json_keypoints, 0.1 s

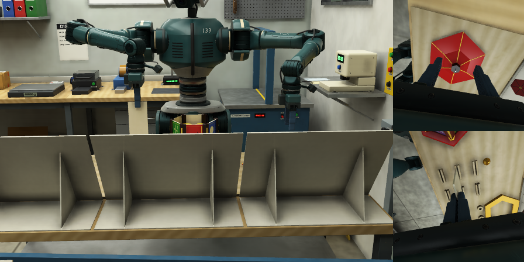R 427 -209 253, 0 0 -100, 100 1 0, 2. L 450 358 171, 0 0 -100, 100 -1 0, 62. Base. Camera 2002 -12 597, -96 1 -28, 2 100 -1
{"right": {"points": [426.7, -208.3, 372.7, 415.9, -208.6, 252.7, 437.7, -208.4, 252.8]}, "left": {"points": [450.1, 357.7, 291.1, 490.9, 357.5, 171.0, 408.5, 358.1, 171.2]}, "base": [0.0, 0.0, 0.000]}

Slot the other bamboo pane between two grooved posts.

{"right": {"points": [426.1, -203.7, 430.1, 416.3, -203.7, 310.1, 436.3, -203.9, 310.1]}, "base": [-0.1, 0.2, 0.000]}
